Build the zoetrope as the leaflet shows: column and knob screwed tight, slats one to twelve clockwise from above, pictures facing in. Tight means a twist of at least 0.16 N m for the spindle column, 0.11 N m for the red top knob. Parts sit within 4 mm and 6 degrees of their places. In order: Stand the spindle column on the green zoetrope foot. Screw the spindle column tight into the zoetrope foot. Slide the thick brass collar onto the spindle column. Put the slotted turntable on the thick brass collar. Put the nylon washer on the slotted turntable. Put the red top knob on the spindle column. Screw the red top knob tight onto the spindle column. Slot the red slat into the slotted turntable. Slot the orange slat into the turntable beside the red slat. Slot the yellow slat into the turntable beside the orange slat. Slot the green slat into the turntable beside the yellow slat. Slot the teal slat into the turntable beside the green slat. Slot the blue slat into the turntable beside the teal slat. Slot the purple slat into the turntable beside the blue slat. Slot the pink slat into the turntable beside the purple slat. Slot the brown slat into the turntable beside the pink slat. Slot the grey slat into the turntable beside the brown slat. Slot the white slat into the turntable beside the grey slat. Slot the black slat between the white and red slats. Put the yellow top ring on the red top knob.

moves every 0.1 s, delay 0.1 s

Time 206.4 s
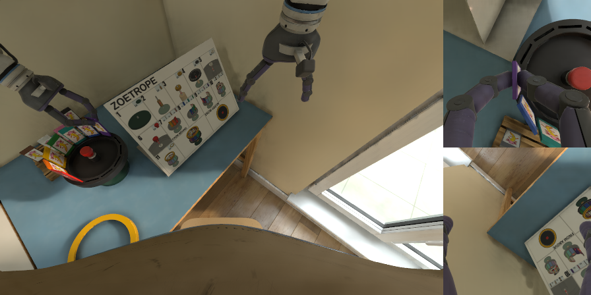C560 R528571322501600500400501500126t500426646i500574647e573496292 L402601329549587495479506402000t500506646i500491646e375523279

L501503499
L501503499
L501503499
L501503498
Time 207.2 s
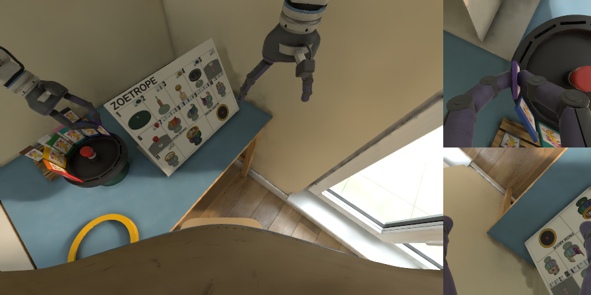C560 R528571322501600500400501500126t500426646i500574647e573496292 L402605329549587495479506402000t500506646i500491646e375524279

L493498499500487500500
L489498497500483500500
L488498497501482500500
L489499497501481500500
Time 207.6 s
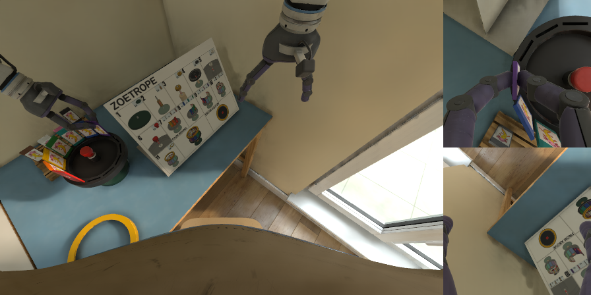C560 R528571322500600500400500500126t500426646i500574647e573496292 L399605329550587502494506400000t500506646i500491646e371526274

L489499496500481500500
L488499495500481500500
L488499495500481500500t500492497i500514494
L490499494500483500500t500497499i500505498
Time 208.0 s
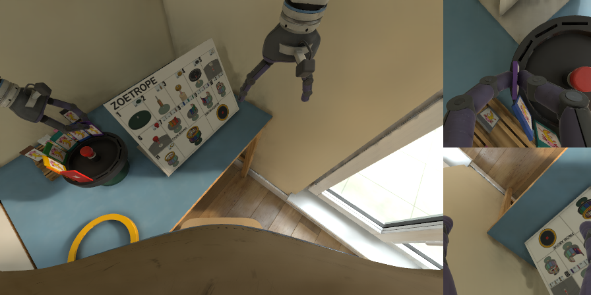C560 R528571322500600500400500500126t500426646i500574647e573496292 L394605329547587516521506402000t500506646i500491646e364529263

L493499494500486500500t500501500i500499500
L497499496500492500500t500503500i500497500
Lt500505500i500496500
Lt500510500i500492500
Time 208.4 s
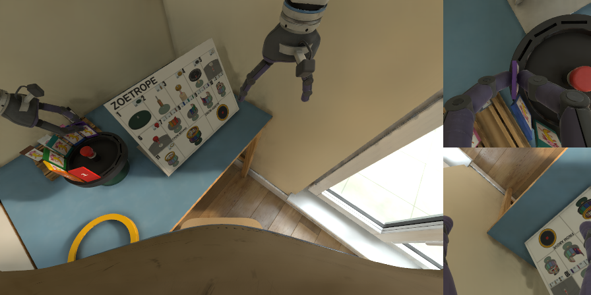C560 R528571322500600500400500500126t500426646i500574647e573496293 L390605327543587525540506409003t500508646i500489647e361531256

L501498499t500508500i500494500
Li500497500
hold
hold
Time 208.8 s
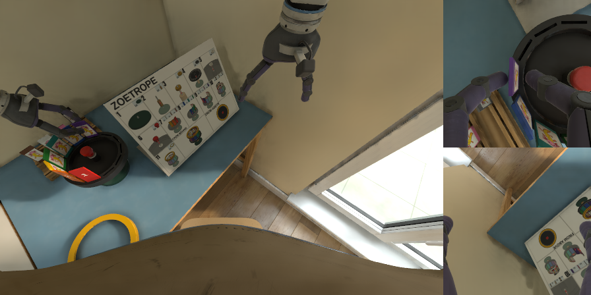C560 R528571322501600500400501500126t500426646i500574647e573496293 L390605327543587525540506409018t500517646i500482647e360531256

L500499499
hold
hold
hold
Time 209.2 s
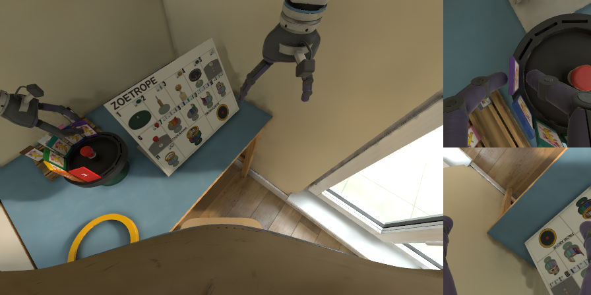C560 R528571322501600500400501500126t500426646i500574647e573496293 L390605327543587525540506409018t500517646i500482647e361531256

L501486498
L500475498
L497469500500498501500
L492470503499496503500
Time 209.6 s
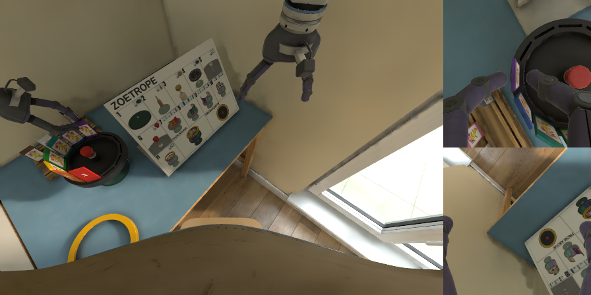C560 R528571322501600500400501500126t500426646i500574647e573496293 L390599327543587525541506409018t500517646i500482647e360530255

L483482506497492505500
L476499508495489506500e506492514
L467517510494486508500e508495518
L460528512494483509500
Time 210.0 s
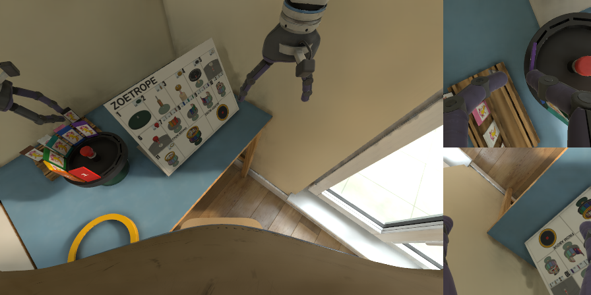C560 R528571322501600500400501500126t500426646i500574647e573496293 L381595331533591526552505415018t500518646i500483647e361526258

L458534513493482509500
L458536514492482509500
L463532513493483509500
L469526511494485507500
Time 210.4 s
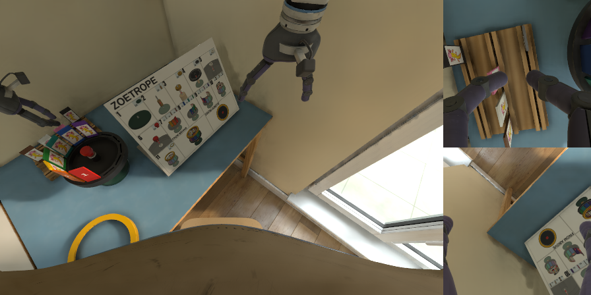C560 R529571322501600500400501500126t500426646i500574647e573496292 L363610336517596521571503429018t500518646i500483647e367528269

L477518508496489505500
L484511505497493504500
L493504502
L499500500500499502500
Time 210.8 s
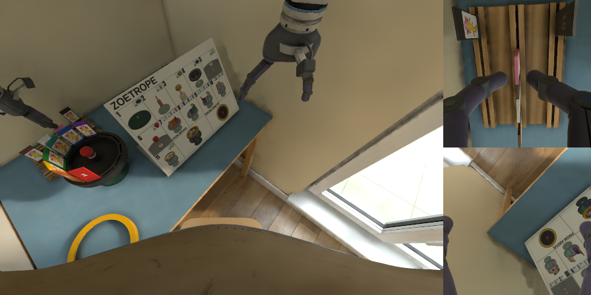C560 R529571322501600500400501500126t500426646i500574647e574496292 L353617340508598517580504440018t500518646i500483647e377534282

hold
hold
hold
hold
L503499497
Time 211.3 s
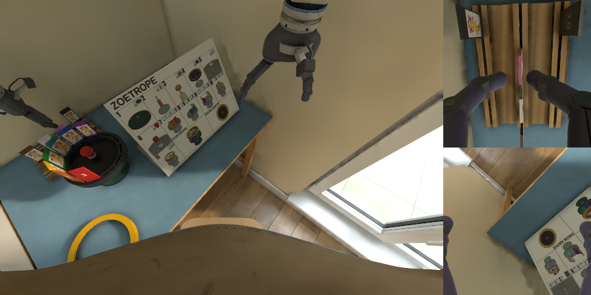C560 R528571322501600500400501500126t500426646i500574647e573496292 L353617340507598517580505440018t500518646i500483647e378534283

hold
L503498497
hold
hold
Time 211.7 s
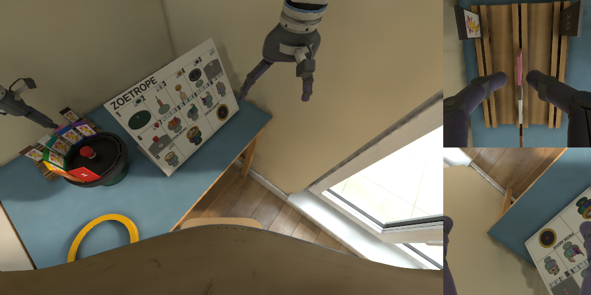C560 R528571322501600500400501500126t500426646i500574647e573496292 L353617340507598517580505440018t500518646i500483647e378534283

hold
L503505497
L504512497
L503513497
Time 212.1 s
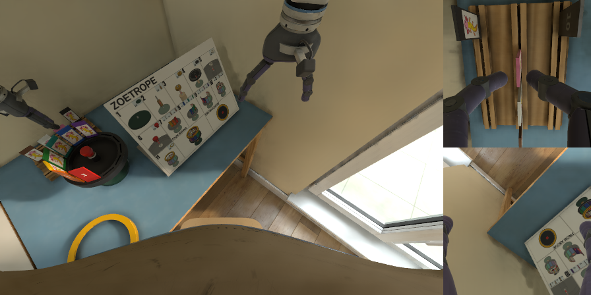C560 R528571322501600500400501500126t500426646i500574647e573496292 L353619340507598517580505440018t500518646i500483647e378535282

L503511498500499500500t500495500i500505500
L503509498
L502506498t500495500i500505500
L502503498t500495500i500506500
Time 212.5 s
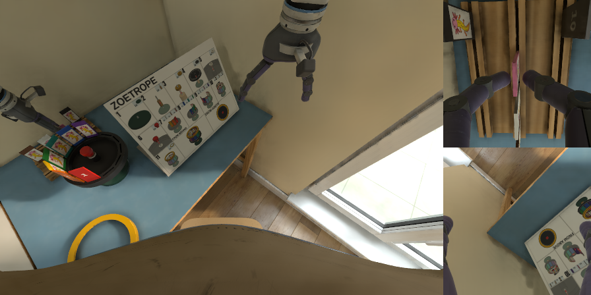C560 R528571322501600500400501500126t500426646i500574647e573496292 L354625340507598517580504441010t500513646i500486647e378538283

L502501498t500495500i500505500
Lt500495500i500506500
Lt500495500i500506500
L502498497t500496498i500507497
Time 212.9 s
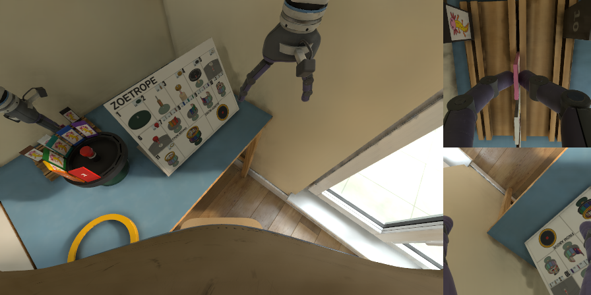C560 R528571322501600500400501500126t500426646i500574647e573496292 L354626340507598517580504441001t500508647i500491648e379539284

Lt500492496i500513493
Lt500489493i500519489
L502496498i500517491
L502486498t500488494i500518491
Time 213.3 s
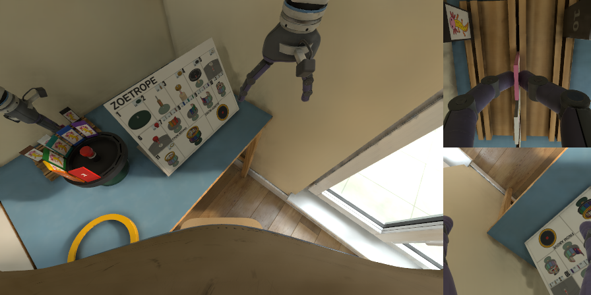C560 R528571322501600500400501500126t500426646i500574647e573496292 L354626340507598517580504441000t500508646i500492646e379539283

L503473498500501500500
L508457497500504500500e495473495
L515446496500508500500e493465492
L525444492500515500500
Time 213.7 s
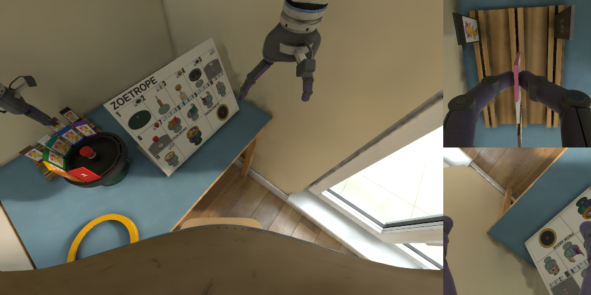C560 R529571322501600500400501500126t500426646i500574647e574496292 L355613340507598517578505438000t500507645i500492646e377532281

L536448490499523500500
L544453488499528500500
L548457488499530500500e504471494
L548458489499531499500e510467497
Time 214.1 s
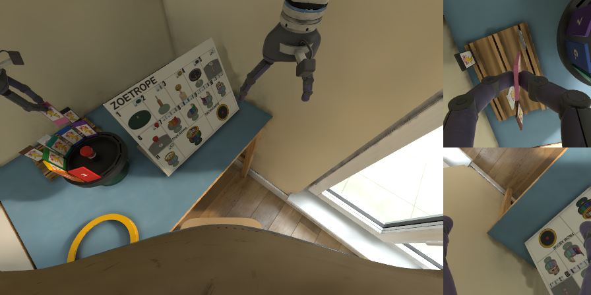C560 R528571322501600500400501500126t500426646i500574647e573496292 L370592337512598514553506415000t500507645i500492646e373519275

L548459489499531499500e516467503
L547461489499530499500e519468504
L544465490499528500500e521471505
L537478491499524500500
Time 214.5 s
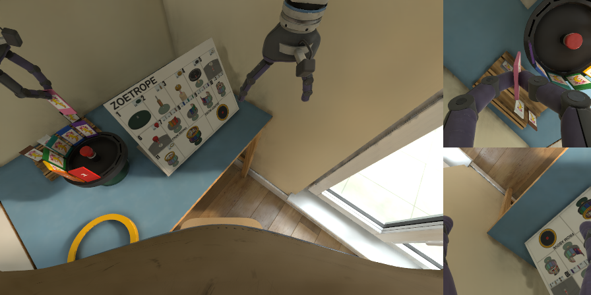C560 R528571322501600500400501500126t500426646i500574647e573496292 L389576333516598508512506401000t500507645i500492646e377505273

L532495493499520499500
L522519495499514499500
L513538496499509499500
L507547496
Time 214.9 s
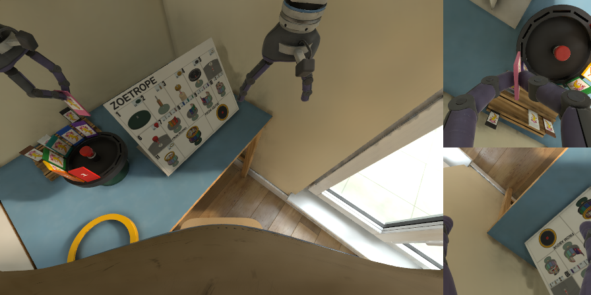C560 R528571322501600500400501500126t500426646i500574647e573496292 L400581330518598501485504401000t500507645i500492646e380504276

L504546497
L502537498501500500500
L501526499
L500512499
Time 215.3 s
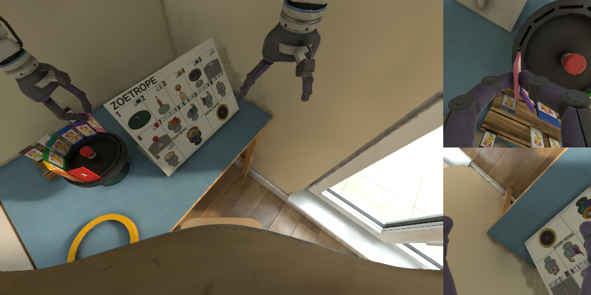C560 R528571322501600500400501500126t500426646i500574647e573496292 L401597330518598501484504401000t500507645i500492646e377512277

hold
L501499499
hold
hold
L501498498501500500500
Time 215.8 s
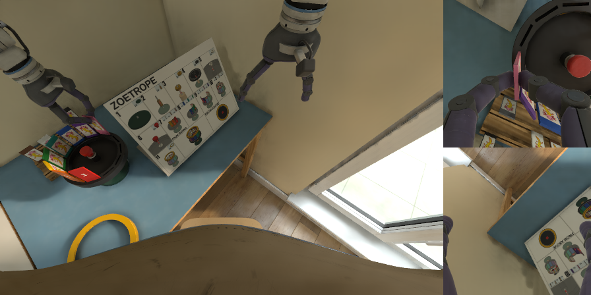C560 R528571322501600500400501500126t500426646i500574647e573496292 L401599330518598502485504401000t500507645i500492646e377514277

hold
L501500497
L502502498
L502504498
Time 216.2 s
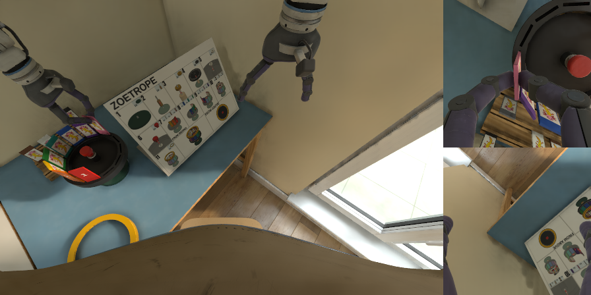C560 R528571322501600500400501500126t500426646i500574647e573496292 L401599330518598502485505401000t500507645i500492646e376514277

L501504499
L501503499e500507503
L501503499e500507503
L501503499e500505502
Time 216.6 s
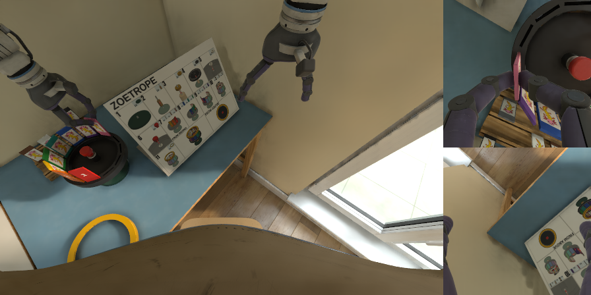C560 R528571322501600500400501500126t500426646i500574647e573496292 L401601330518598502485505401000t500507645i500492646e376516277

L501504499e501505503
L501504499
L502503499
L502501499
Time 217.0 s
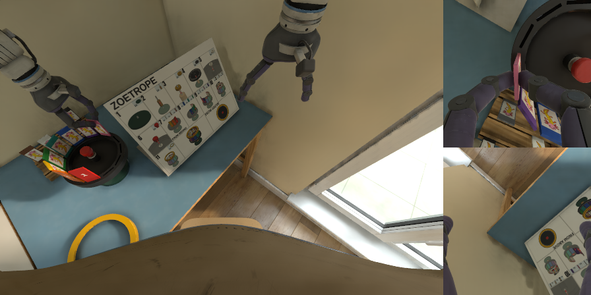C560 R528571322501600500400501500126t500426646i500574647e573496292 L401604330518598502485505401000t500507645i500492646e375518278

hold
hold
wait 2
L500499499
L499499499
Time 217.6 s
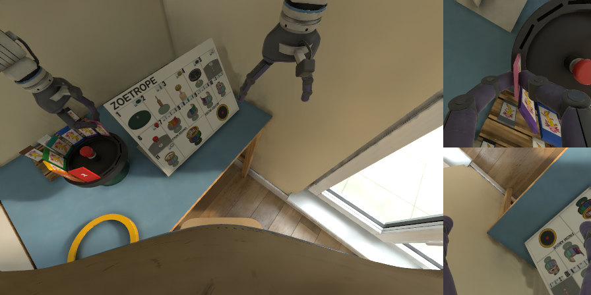C560 R528571322501600500400501500126t500426646i500574647e573496292 L402604330518598502485505401000t500507645i500492646e376518278

L500498499
hold
hold
hold
L497498499501494500500
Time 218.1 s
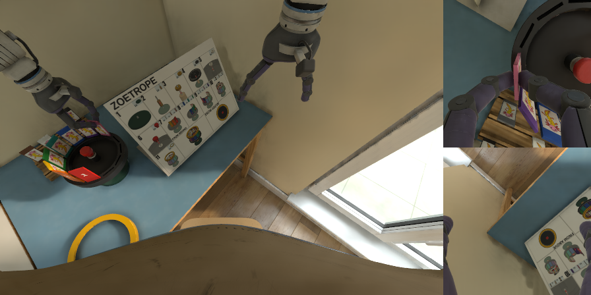C560 R528571322501600500400501500126t500426646i500574647e573496292 L401604330518598502485505401000t500507645i500492646e376518278

L493499499501489500500
L491499498500485500500
L490499498500484500500
L489499498500483501500
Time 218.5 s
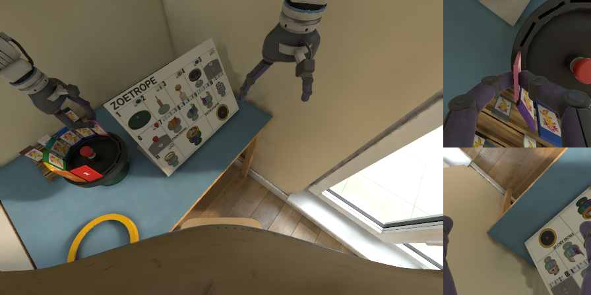C560 R528571322501600500400501500126t500426646i500574647e573496292 L399604330518598505498506400000t500507645i500492646e374519276

L489499497500483501500
L489499496500483500500
L489499495500483500500t500491497i500514494
L491499495500485500500t500497499i500505498
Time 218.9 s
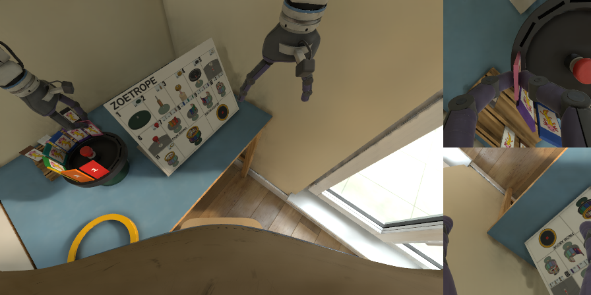C560 R528571322500600500400500500126t500426646i500574647e573496292 L393605330516598509523506403000t500507645i500492646e370521272

L494498495500488500500t500501500i500499500
L497498497500493500500t500503500i500497500
Lt500505500i500496500
Lt500509500i500492500
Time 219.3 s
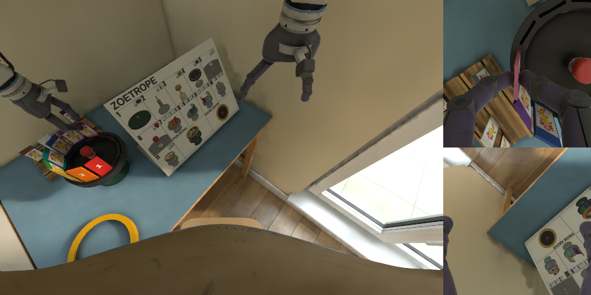C560 R528571322501600500400501500126t500426646i500574647e573496292 L390605328514598512539505408002t500509646i500490647e368522269

Lt500507500
Lt500504500i500496500
hold
hold
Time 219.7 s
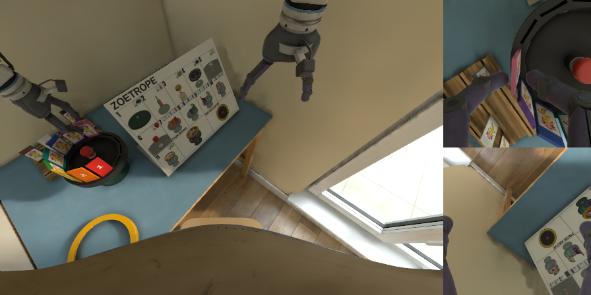C560 R528571322501600500400501500126t500426646i500574647e573496292 L390605328514598512539505408018t500518646i500483647e368522269

hold
hold
L501487498
L500475498e502488499
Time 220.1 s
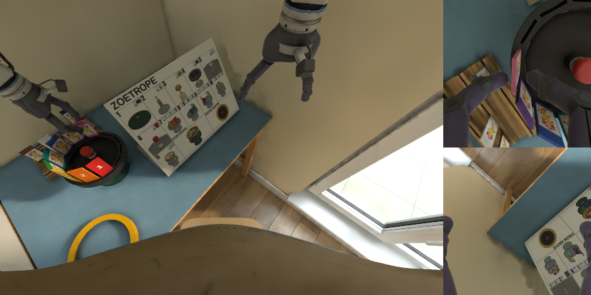C560 R528571322501600500400501500126t500426646i500574647e573496292 L390605328514598512539505408018t500518646i500483647e368522269

L496468497501498500500e501484495
L489468496501496499500e499488493
L478481494501494496500
L468497493502491494500
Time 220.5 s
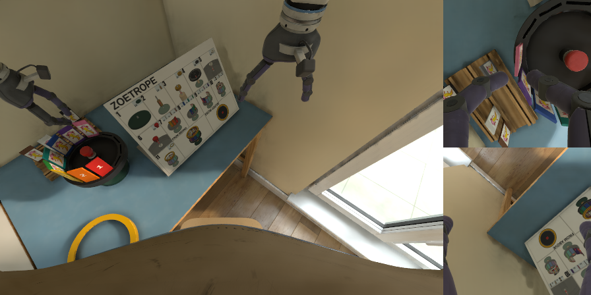C560 R528571322500600500400500500126t500426646i500574647e573496292 L388593328515598513542506409018t500518646i500483647e367517266

L459513490503488494500
L453523488504487493500
L450528487505486493500
L450528487506486494500
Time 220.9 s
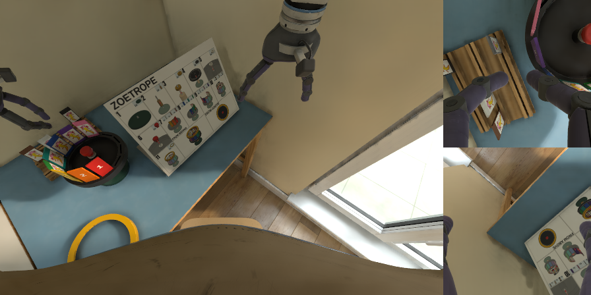C560 R528571322501600500400501500126t500426646i500574647e573496292 L371598325522595520556504417018t500518646i500483647e362524257

L450528488506485494500
L453526490506486494500
L456523490506487495500
L463519491506489497500
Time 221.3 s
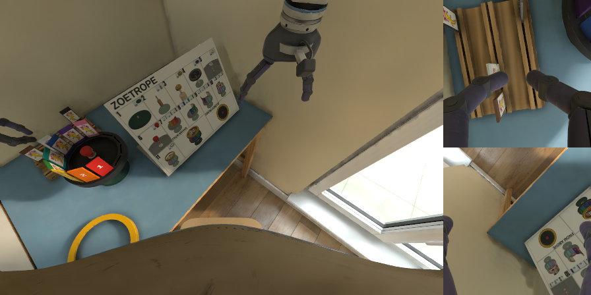C560 R529571322500600500400500500126t500426646i500574647e574496293 L350610321526591532572503431018t500518646i500483647e359531252

L473514492505492498500
L481509494503495498500
L491503497502497499500
hold
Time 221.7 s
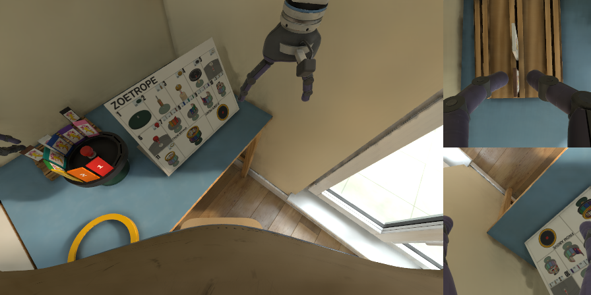C560 R529571322500600500400500500126t500426646i500574647e574496293 L337617318527587541580503440018t500518646i500483647e359535252

L502498499
L502498499500500501500
hold
hold
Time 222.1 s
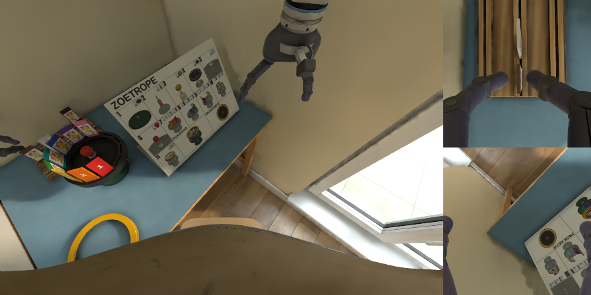C560 R529571322501600500400501500126t500426646i500574647e574496293 L336618318526587542581504441018t500518646i500483647e359536252

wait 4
L502497499
hold
hold
hold
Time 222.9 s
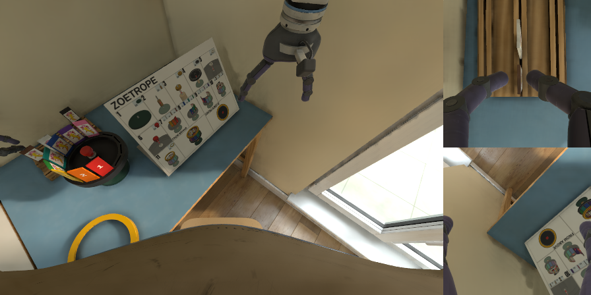C560 R529571322501600500400501500126t500426646i500574647e574496293 L336617318526587542581504441018t500518646i500483647e359536252

L502506498
L502512498
L502513498
L502510499t500495500i500506500
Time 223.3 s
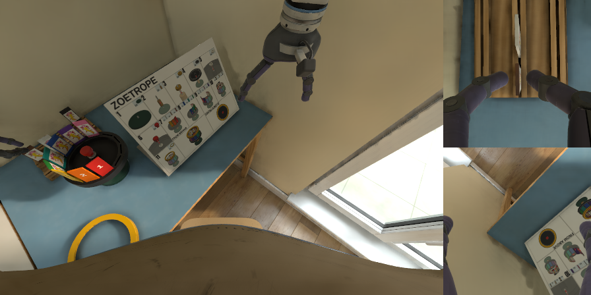C560 R529571322501600500400501500126t500426646i500574647e574496293 L336621318526587542581504441018t500518646i500483647e359537252

L502508499
L501507498t500495500i500506500
L501504498t500495500i500506500
L501501499t500495500i500506500
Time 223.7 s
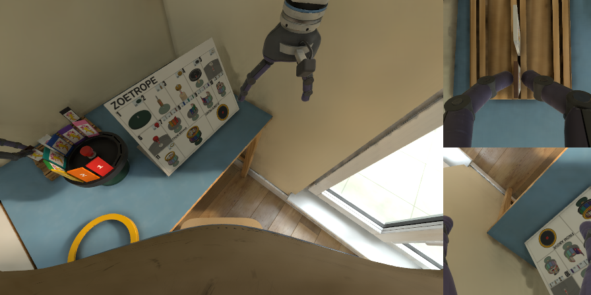C560 R529571322501600500400501500126t500426646i500574647e574496293 L337626318526587542581504441006t500512646i500489647e360539253

Lt500495500i500506500
Lt500498499i500504498
Lt500494497i500510495
Lt500490495i500516491
L501496499t500488494i500518490
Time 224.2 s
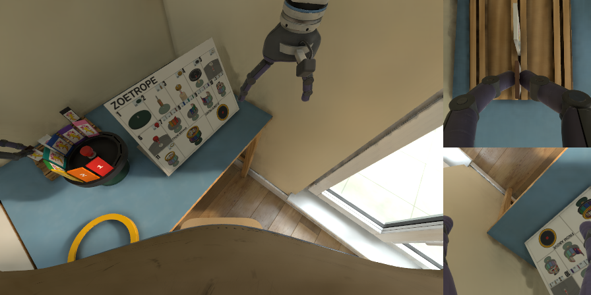C560 R529571322501600500400501500126t500426646i500574647e574496293 L336626318526587542581504441000t500509646i500493647e360540253

L501485499i500518491
L502471500
L505455500500501500500
L509444500500504500500
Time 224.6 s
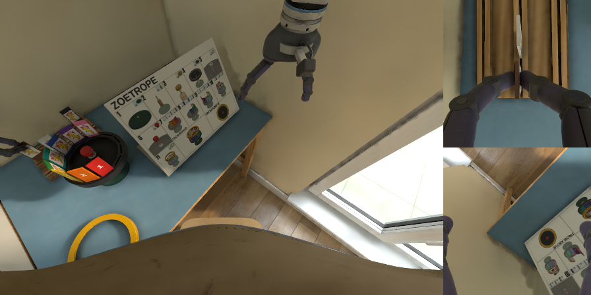C560 R529571322501600500400501500126t500426646i500574647e574496293 L337618318525587542581505441000t500508645i500493646e359537252

L520440501500510499500
L533443503499515499500
L544454507499521500500
L552463509499525500500e511477522
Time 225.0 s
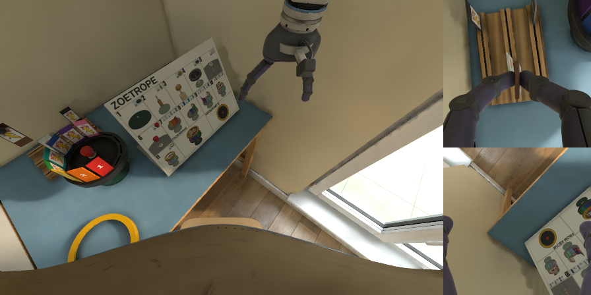C560 R529571322501600500400501500126t500426646i500574647e574496293 L346595320532587538571505430000t500508645i500493646e359529252

L557467511499528500500e513475525
L558469511499528499500e517472528
L560469511499528499500e521471530
L560469511499528499500e527469533
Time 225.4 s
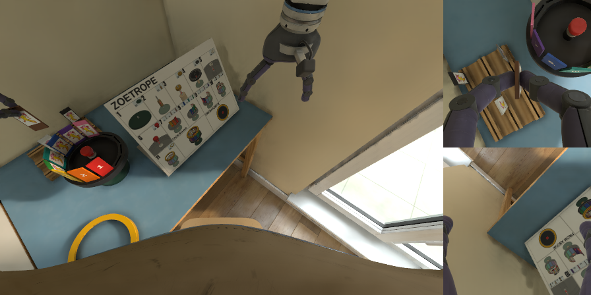C560 R529571322501600500400501500126t500426646i500574647e574496293 L368582324543587523538505408000t500508645i500493646e364519259

L558470510499528499500e533467534
L556473509500527500500
L548486507500523500500
L541501506500520499500
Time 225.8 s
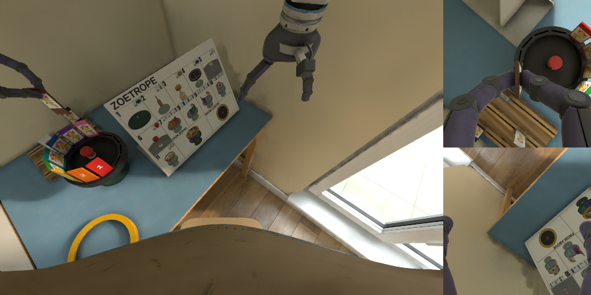C560 R528571322501600500400501500126t500426646i500574647e573496292 L391571329548588504501505400000t500508645i500493646e375506270

L528524504500514499500
L516542502500508499500
L507550499
L502550498
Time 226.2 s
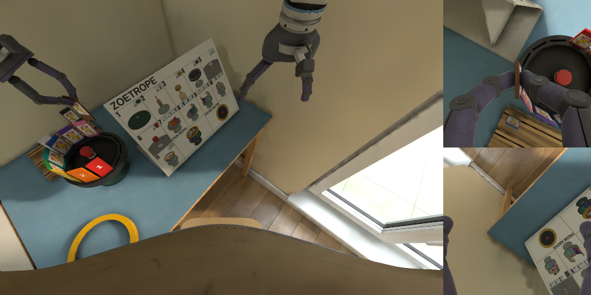C560 R528571322501600500400501500126t500426646i500574647e573496292 L401583330549587494482503402000t500508645i500493646e380509278

L500539499
L500525499
L500512499
hold
